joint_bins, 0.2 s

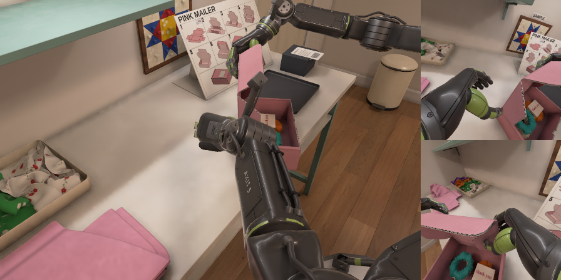R joints 71 41 -60 68 111 -64 9, 590 -153 179, -32 65 -69, 92 39 -6, 24, tips 15 28 124, 21 66 126, 4 67 125, -13 66 121, -27 64 109. L joints 81 57 -89 114 55 -33 98, 519 90 163, 5 -76 -65, -99 -10 4, 63, tips 15 -8 125, 21 -86 126, 4 -86 126, -12 -87 122, -27 -88 109. Torso joints 339. Base. Camera 274 599 596, 38 -67 -64, -87 -50 0

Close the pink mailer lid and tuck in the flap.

128 128 128 127 128 128 127 20 128 129 128 128 127 128 128 127 128 128 128 128 128 127 128 96 139 145 170 56 91 196 208 128 132 128 128 124 128 128 124 128 128 124 128 128 125 127 128 128 128 128
